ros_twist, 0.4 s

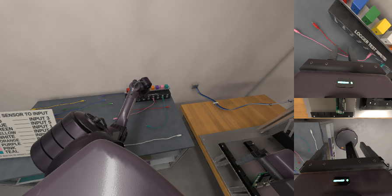R 325 -158 1167, 0 0 -100, -56 -83 0, 110. L 496 480 932, 2 34 -94, 100 -5 1, 30. Base. Head 42 45. Camera 115 55 1514, 52 47 -71, 67 -74 0

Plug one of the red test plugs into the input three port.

right_twist: {linear: {x: 0.000, y: 0.000, z: 0.000}, angular: {x: 0.00, y: 0.00, z: 0.00}}
right_gripper: {position: 0.110}
left_twist: {linear: {x: -0.104, y: 0.070, z: -0.014}, angular: {x: -0.01, y: -0.01, z: 0.64}}
left_gripper: {position: 0.030}
cmd_vel: {linear: {x: 0.000, y: 0.000}, angular: {z: 0.000}}
head: {pan: 0.00, tilt: 0.00}
